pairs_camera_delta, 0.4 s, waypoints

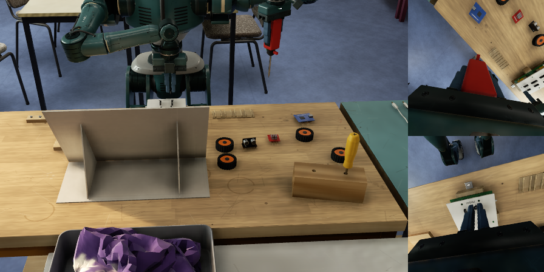R -115 -165 1627, 0 85 53, 100 -3 5, 8. L 233 -335 1611, 0 84 54, -79 33 -52, 42. Base. Camera 844, 0 -84 -54

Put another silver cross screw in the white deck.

R: position x=+9 y=+19 z=+12 rotation rx=-0.2 ry=+0.2 rz=-0.3 grip=-3 | L: position x=+0 y=-1 z=+0 grip=-10 | base forward=+0 left=+0 turn_left=+0.0
